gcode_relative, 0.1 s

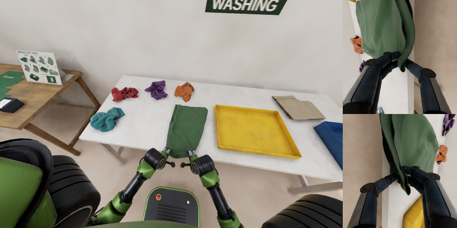R 385 -70 30, 72 24 -65, 64 15 76, 1, tips 0 -8 141, 12 9 143, -12 10 144. L 379 67 28, 71 -25 -66, -64 16 -75, 0, tips 0 9 146, 12 -7 147, -12 -7 148. Base. Head 8 52. Camera 105 11 790, 61 9 -79, 14 -99 0

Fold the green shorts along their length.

T1 G91 G1 X0.5 Y-0.2 Z4.8 A-0.1 B0.5 C0.0 S0.0
T2 G91 G1 X0.5 Y0.0 Z5.7 A-0.5 B0.0 C0.0 S0.0
